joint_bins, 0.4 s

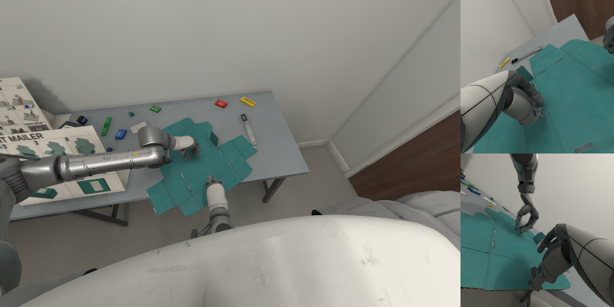R joints -21 7 -61 110 -77 -61 74, 357 3 48, 52 -3 -86, 85 -6 52, 21, tips 15 25 122, 17 77 124, 7 47 80, -11 43 71. L joints 54 49 -86 112 45 -35 22, 540 72 39, -1 0 -100, -41 91 0, 8, tips 17 -41 133, 24 -64 135, 6 -66 135, -12 -66 131. Torso joints 818. Base. Head -13 58. Camera 121 -15 682, 52 -12 -85, -23 -97 0

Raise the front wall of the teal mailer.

129 138 129 136 137 136 123 51 128 128 128 128 128 128 128 128 128 128 128 128 115 127 137 133 107 118 146 33 128 129 128 128 128 128 129 129 129 128 128 128 128 128 128 128 128 128
